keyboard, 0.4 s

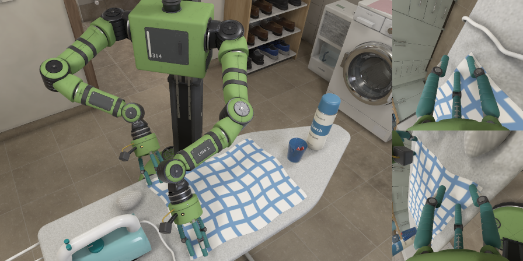R -123 853 634, 34 71 -62, -93 35 -12, 53. L 12 853 398, 35 70 -62, -93 35 -12, 42. Camera 1757, 0 71 71, 100 0 0

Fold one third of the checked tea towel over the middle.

R> a2 f3 w3 x9 L> a2 f3 w3 x11
